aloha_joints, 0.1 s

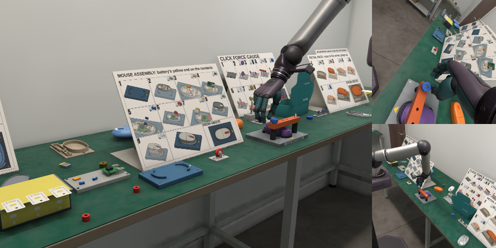R joints 34 74 36 99 3 21 -107, 470 85 892, 0 0 -100, 9 100 0, 22, tips 10 39 119, 23 76 125, 6 77 125, -10 40 66, -21 39 60. Torso joints 870. Base. Camera -227 1056 1187, 73 -63 -27, -65 -76 1
[0.592, 1.286, 0.634, 1.734, 0.058, 0.363, -1.876, 0.23, 0.010, 0.039, 0.119, 0.023, 0.076, 0.125, 0.006, 0.077, 0.125, -0.010, 0.040, 0.066, -0.021, 0.039, 0.060, 0.870, 0.000, 0.000, 0.000]

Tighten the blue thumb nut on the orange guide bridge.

[0.633, 1.284, 0.628, 1.769, 0.045, 0.355, -1.897, 0.51, 0.009, 0.010, 0.124, 0.023, 0.076, 0.125, 0.007, 0.077, 0.125, -0.010, 0.040, 0.065, -0.021, 0.039, 0.060, 0.869, 0.000, 0.000, -0.002]
